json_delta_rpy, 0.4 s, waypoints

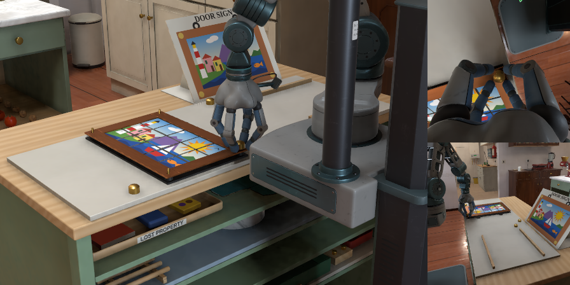R 331 59 850, -1 0 -100, -44 90 0, 33, tips 0 -27 158, 26 0 158, 0 26 157, -26 0 157. Base. Camera -838 1086 1493, 72 -58 -38, -64 -77 -2

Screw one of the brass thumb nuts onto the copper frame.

{"arm": {"position": {"x": -1.5, "y": -0.9, "z": 0.3}, "rotation": {"roll": -0.1, "pitch": -0.4, "yaw": 56.8}, "thumb": {"thumb_x": 0.0, "thumb_y": 0.1, "thumb_z": 0.0}, "index": {"index_x": -0.1, "index_y": 0.0, "index_z": 0.0}, "middle": {"middle_x": 0.0, "middle_y": -1.6, "middle_z": -0.1}, "ring": {"ring_x": 0.4, "ring_y": 0.0, "ring_z": -0.1}}, "base": {"forward": 0.1, "left": 0.0, "turn_left": 0.0}}
